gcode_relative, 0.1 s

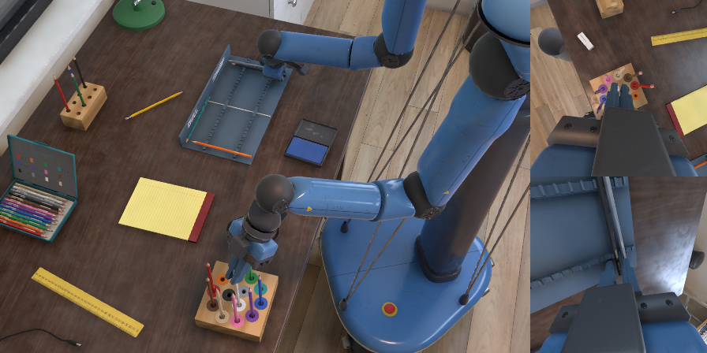R 318 -440 25, -18 -38 -91, -45 -79 42, 17. L 550 271 191, 43 25 -86, 50 -86 0, 6. Base. Camera 564 850 1357, -8 -57 -82, -98 18 -2

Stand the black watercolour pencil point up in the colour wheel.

T2 G91 G1 X0.1 Y-0.2 Z-7.6 A0.0 B0.0 C0.0 S0.0
